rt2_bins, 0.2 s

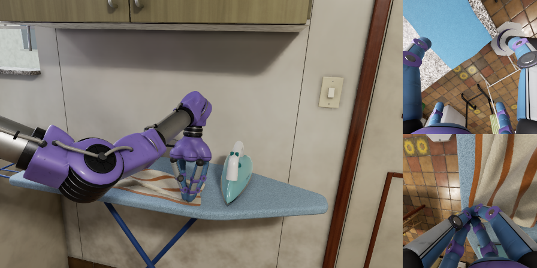R 483 -682 914, -24 3 -97, 58 -80 -17, 0, tips 0 -6 182, 12 0 180, -1 12 182, -10 2 184. L 444 406 1199, 0 0 -100, 0 -100 0, 195, tips 0 110 179, 110 0 179, 0 -110 179, -110 0 179. Camera -268 -806 1345, 95 11 -30, 13 -99 3

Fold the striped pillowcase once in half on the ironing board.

0 128 128 127 128 128 128 255 128 128 128 128 128 128 128 128 128 128 128 128 128 128 128 128 128 128 0 128 128 128 128 128 128 128 128 128 128 128 128
